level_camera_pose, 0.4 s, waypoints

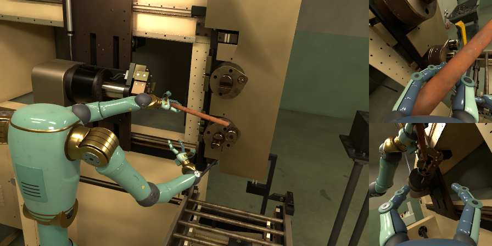R 4 585 1200, -50 -61 61, 59 27 76, 60, tips 0 -36 96, 0 36 96. L 25 438 1251, 93 15 34, 23 49 -84, 0, tips 0 19 96, 0 15 88. Camera 1754, 3 38 92, 100 -8 0
R501646550450439561559527576060t500500500i500500500 L506610563593515534523549416000t500500500i500500500

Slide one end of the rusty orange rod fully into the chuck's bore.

Rt500501500 L506609565593515534523548415000t500471483i500520475
